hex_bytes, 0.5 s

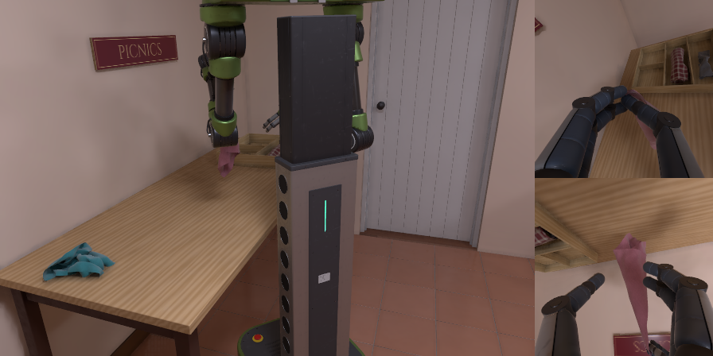R 2 416 1854, -66 67 35, -50 -4 -87, 53, tips 0 -36 146, 12 34 146, -12 34 147. L -212 239 1912, -14 44 88, 85 51 -12, 0, tips 0 5 144, 12 -4 148, -12 0 145. Base. Camera 726, -1 34 94, 100 3 0

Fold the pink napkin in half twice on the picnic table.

8008008008008008009438008008008008008008008008008397FC7F976E70D5D0FFF800800800800800800800800800800800800
